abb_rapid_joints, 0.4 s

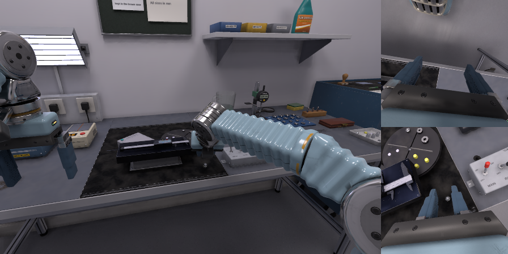R joints -12 11 12 91 -50 58 -130, 587 -194 862, 63 -15 -76, -24 -97 -1, 32. L joints -25 12 0 60 -20 115 17, 424 203 959, 0 0 -100, 0 100 0, 94. Torso joints 255. Camera 63 -21 1194, 89 -21 -40, -22 -97 0
T_ROB_R: MoveAbsJ [-11.6,10.7,12.5,90.9,-50.1,58.1,-129.9], vmax, fine, tool0;
T_ROB_R: g_MoveTo 32.0;
T_ROB_L: MoveAbsJ [-24.7,12.4,0.2,59.6,-20.2,115.2,17.4], vmax, fine, tool0;
T_ROB_L: g_MoveTo 94.0;
Set_torso [254.7];

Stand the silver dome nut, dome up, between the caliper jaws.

T_ROB_R: MoveAbsJ [-15.9,15.2,10.4,90.4,-57.9,65.4,-111.8], vmax, fine, tool0;
